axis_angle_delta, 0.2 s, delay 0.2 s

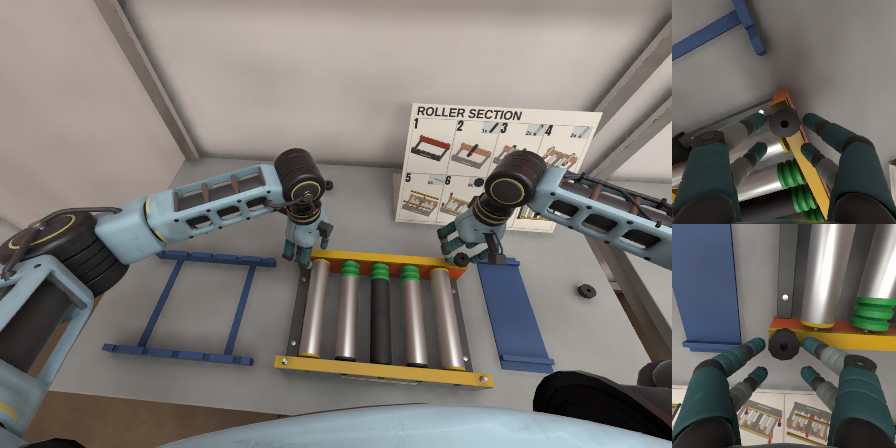R 389 -312 96, 0 0 -100, 13 99 0, 37, tips 18 -27 131, 19 27 131, -19 27 131, -19 -27 131. L 427 14 97, 0 0 -100, 82 -57 -1, 38, tips 19 27 131, 19 -27 131, -19 -27 131, -19 27 131. Base. Camera 126 -10 613, 58 -6 -81, -11 -99 0

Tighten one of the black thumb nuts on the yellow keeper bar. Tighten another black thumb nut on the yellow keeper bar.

right position: -0.8 1.8 0.0; rotation: 0.00 -0.01 1.00 63.1; thumb: 0.0 0.0 0.0; index: 0.0 0.0 0.1; middle: 0.0 0.0 0.0; ring: 0.0 0.0 0.0
left position: 1.9 -0.2 0.0; rotation: 0.00 0.00 1.00 62.2; gripper: 3.8; thumb: 0.0 0.1 0.0; index: 0.0 0.0 0.0; middle: 0.0 0.0 0.0; ring: 0.0 0.0 0.0
base: 0.0 0.0 0.0
